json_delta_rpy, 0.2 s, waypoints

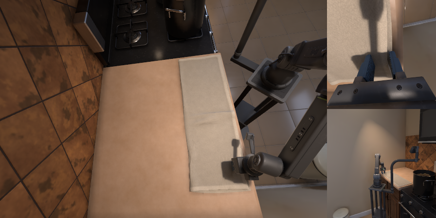R 465 85 21, 5 -6 -100, -68 73 -8, 36. Camera 629 -67 704, -21 -33 -92, -66 74 -12

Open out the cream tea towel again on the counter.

{"arm": {"position": {"x": 3.6, "y": -3.9, "z": 1.1}, "grip": 0.28}}
